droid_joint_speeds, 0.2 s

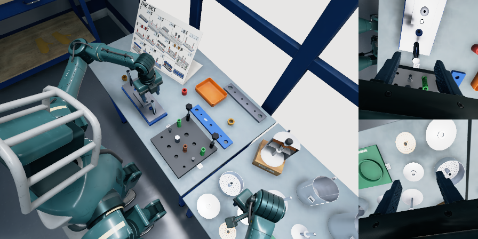R joints 114 75 -94 103 -79 107 -150, 401 -399 1056, 0 0 -100, 0 100 0, 62. L joints 102 48 -85 110 101 -101 -27, 417 197 1022, 0 3 -100, 100 0 0, 60. Torso joints 355. Base. Camera 191 -316 1808, 29 38 -88, 80 -60 1

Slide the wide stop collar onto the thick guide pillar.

[0.00, 0.01, 0.00, 0.00, 0.00, 0.00, -0.01, 0.44, 0.32, 0.23, -0.15, -0.25, -0.07, -0.40, -0.52, 0.45, -0.001, 0.000, 0.000, 0.00]
